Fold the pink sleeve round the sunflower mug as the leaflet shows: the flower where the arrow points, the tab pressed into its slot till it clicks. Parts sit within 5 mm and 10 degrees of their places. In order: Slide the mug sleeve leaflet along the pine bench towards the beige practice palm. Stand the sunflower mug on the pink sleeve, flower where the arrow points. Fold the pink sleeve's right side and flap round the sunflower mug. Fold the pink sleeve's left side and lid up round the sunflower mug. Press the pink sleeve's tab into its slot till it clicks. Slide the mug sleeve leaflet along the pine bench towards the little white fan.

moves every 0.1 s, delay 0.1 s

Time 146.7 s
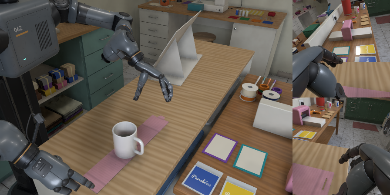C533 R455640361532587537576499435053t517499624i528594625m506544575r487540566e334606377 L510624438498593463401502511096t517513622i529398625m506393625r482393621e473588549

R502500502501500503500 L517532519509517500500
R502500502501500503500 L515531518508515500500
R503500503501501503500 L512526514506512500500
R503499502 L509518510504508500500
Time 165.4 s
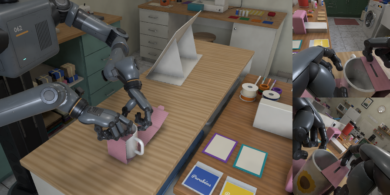C533 R480632393532594490591466476028t517516608i527578609m506544575r487540567e359603369 L491637411464576446411490545021t517479608i526428609m506456575r487460567e467604537

R496501498500517500500 L500500500
R496501498500514500500
R497501499500510501500i500499501
R499501500500506501500e505507504
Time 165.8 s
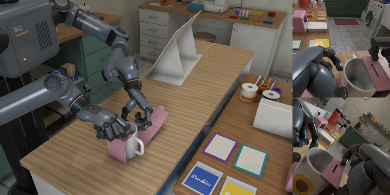C533 R478632391530594483583466456028t517516608i527578609m506544575r487540567e362608371 L491637411464576446411490545021t517479608i526428609m506456575r487460567e468604537

hold
Ri500499500
hold
Ri500498500 L501499501
R499501500500498500500t502499500 L507495509500499500500
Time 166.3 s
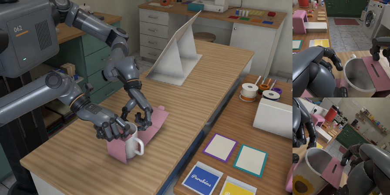C533 R478632391529594482582466453028t517516608i527578609m506544575r487540567e364610373 L491637411464576446411490545021t517479608i526428609m506456575r487460567e467604537

R499501499500497500500 L514491519501498500500
R499501499500497501500 L521491532504492501500
R500501499500497501500 L526492542506485501500e502491527
R500502499500497500500 L528493547508481500500
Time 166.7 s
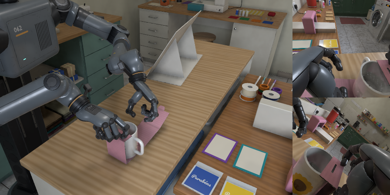C533 R478632391529594483583466456029t518515608i527577609m506544575r487540567e362609372 L498634421468578446408488537021t517479608i526428609m506456575r487460567e468602543

R499502499500497500500 L528493546509480501500
R499502498500496501500t499501500 L524496538509480504500
R499501498500496501500 L519501530509481507500
R499502498501497500500 L514505523508483511500
